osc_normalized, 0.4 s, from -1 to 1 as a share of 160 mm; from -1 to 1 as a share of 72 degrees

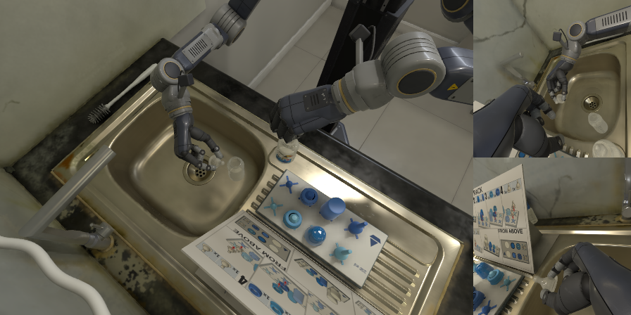R 609 -31 246, -22 80 -56, 97 25 -3, 9, tips 15 30 124, 15 63 125, 7 45 64, -10 42 57, -22 41 52. L 484 78 366, 8 -13 -99, -70 70 -14, 15, tips 15 -26 124, 15 -69 125, 6 -43 74, -10 -40 66, -21 -39 59. Base. Camera 748 197 835, -28 -30 -91, -66 75 -4

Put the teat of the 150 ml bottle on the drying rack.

[-0.115, 0.175, 0.131, 0.191, 0.042, 0.012, 1.00, 0.000, 0.000, 0.000, 0.000, 0.000, 0.000, 0.000, 0.000, 0.000, 0.000, 0.000, 0.000, 0.000, 0.000, 0.000, 0.129, -0.009, 0.025, -0.035, -0.027, -0.055, 0.68, 0.000, 0.000, 0.000, 0.000, 0.000, 0.000, 0.000, 0.000, 0.000, 0.000, 0.000, 0.000, 0.000, 0.000, 0.000, 0.000, 0.000, 0.000]
